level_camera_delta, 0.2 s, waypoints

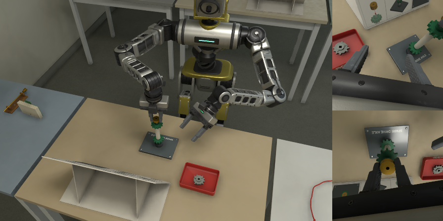R -82 880 792, 0 100 0, 99 0 -15, 27. L 52 922 748, -66 64 -40, -52 0 85, 75. Base. Camera 1070, -3 72 69, 100 5 0

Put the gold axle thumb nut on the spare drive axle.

R500507500500500500494 L500500500 B500500500
